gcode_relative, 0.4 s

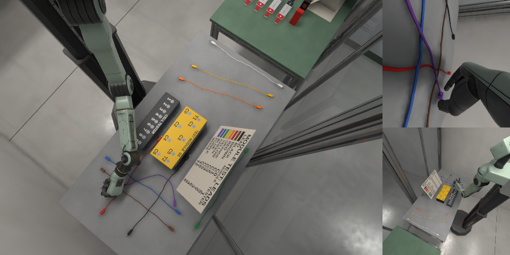R 369 -509 24, -54 -58 -61, 71 -70 4, 16, tips 20 31 149, 20 81 150, 8 52 90, -13 48 80. Base. Camera 682 -191 1289, -14 17 -98, 76 65 0

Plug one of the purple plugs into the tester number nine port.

G91 G1 X-0.1 Y-0.3 Z-9.9 A0.0 B0.0 C0.0 S16.1
